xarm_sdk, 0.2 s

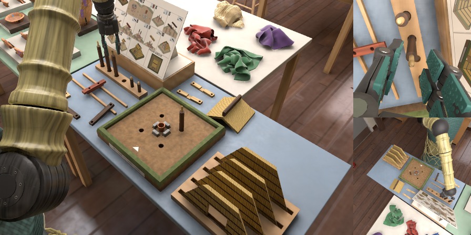R 867 -38 133, 0 0 -100, 49 -87 0, 36. Base. Camera -172 -583 877, 68 16 -72, 24 -97 0
arm.set_servo_cartesian([866.5, -37.8, 133.3, -180.0, 0.2, 29.4])
arm.set_gripper_position(270)
base.move(0.0, 0.0, 0.0)

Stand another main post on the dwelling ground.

arm.set_servo_cartesian([864.8, -37.3, 112.2, -180.0, 0.1, 29.4])
base.move(-0.1, 0.0, 0.0)
